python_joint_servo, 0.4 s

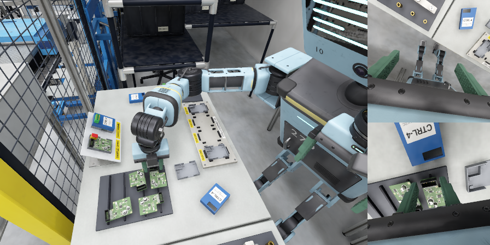R joints 111 38 -78 81 -98 96 -31, 596 -252 36, 0 -1 -100, -96 29 0, 42. L joints 143 27 -69 110 123 -110 94, 354 92 297, 0 0 -100, 0 -100 0, 110. Torso joints 378. Base. Camera 699 112 624, -37 -61 -70, -87 49 3
right.servo_j([1.939, 0.659, -1.356, 1.409, -1.707, 1.681, -0.547])
right.gripper.move(0.042)
left.servo_j([2.497, 0.465, -1.199, 1.928, 2.150, -1.921, 1.640])
left.gripper.move(0.110)
torso.move(0.378)
base.move(0.000, 0.000, 0.000)

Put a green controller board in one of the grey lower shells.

right.servo_j([1.937, 0.660, -1.357, 1.411, -1.708, 1.679, -0.546])
right.gripper.move(0.020)
